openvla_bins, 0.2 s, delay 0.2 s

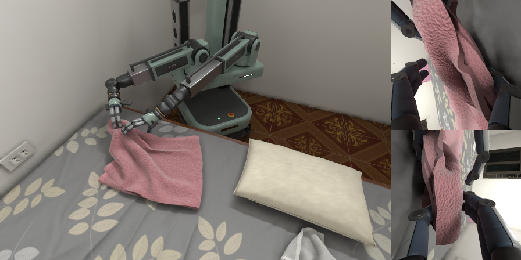R -369 -19 930, 28 88 -39, 10 -43 -90, 8, tips 0 -18 147, 12 7 148, -12 7 148. L -297 30 935, -74 67 -2, 37 43 83, 106, tips 0 62 146, 12 -61 147, -12 -61 147. Camera 775, 1 -69 -73

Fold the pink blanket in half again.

127 131 126 128 128 128 0 128 128 128 128 128 128 128 128 128 128 127 129 129 126 124 202 128 124 129 128 131 129 128 131 129
